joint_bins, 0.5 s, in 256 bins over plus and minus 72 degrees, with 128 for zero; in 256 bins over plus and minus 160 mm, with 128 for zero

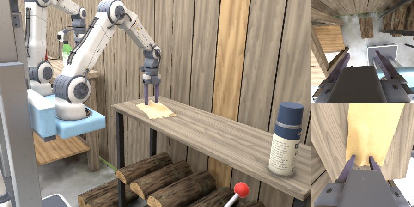R joints -10 31 102 0 48 114, 710 -111 15, -1 0 -100, -97 24 1, 43. L joints 28 1 109 0 70 -28, 570 339 184, 0 0 -100, 0 -100 0, 80. Torso joints 537. Camera -115 -1121 421, 61 73 -30, 77 -64 1

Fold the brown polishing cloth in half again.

127 127 131 128 126 129 166 128 128 128 128 128 128 255 128
